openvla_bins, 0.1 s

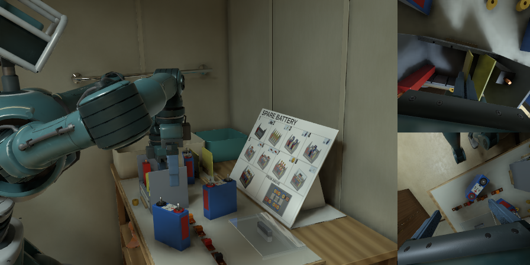R -61 92 859, 3 97 23, -12 -23 97, 110. L -118 151 1190, 4 97 23, 33 20 -92, 2. Base. Camera 1289, -5 -97 -23

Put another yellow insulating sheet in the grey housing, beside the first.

128 128 128 128 128 128 255 128 130 129 128 128 128 0 128 128 128
